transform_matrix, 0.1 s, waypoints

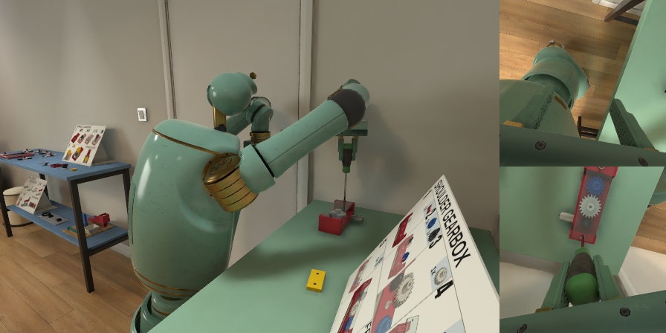R 583 -39 216, 0 -1 -100, -92 40 0, 29. L 305 61 154, 0 0 -100, 63 -78 0, 75. Base. Camera -3 -829 399, 28 93 -22, 96 -30 -2
right matrix: -0.397 -0.918 -0.001 0.583 -0.918 0.397 -0.008 -0.039 0.007 -0.002 -1.000 0.216; gripper: 0.029
left matrix: 0.776 0.631 -0.002 0.305 0.631 -0.776 0.002 0.061 0.000 -0.003 -1.000 0.154; gripper: 0.075
base: 0.000 0.000 0.000

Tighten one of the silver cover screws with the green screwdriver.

right matrix: -0.981 -0.195 -0.014 0.583 -0.195 0.981 0.004 -0.038 0.013 0.007 -1.000 0.210; gripper: 0.020
left matrix: 0.770 0.638 -0.005 0.306 0.638 -0.770 0.006 0.061 0.000 -0.008 -1.000 0.154
base: 0.000 0.000 0.001
